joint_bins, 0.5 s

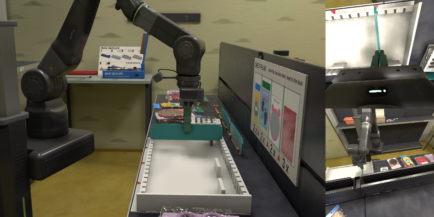R joints 85 41 79 0 60 -17, 42 -536 66, 0 0 -100, 93 37 0, 3. Torso joints 479. Base. Camera -909 -870 342, 90 39 -22, 40 -92 0

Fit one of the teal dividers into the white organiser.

128 131 129 128 123 128 9 128 128 128 128
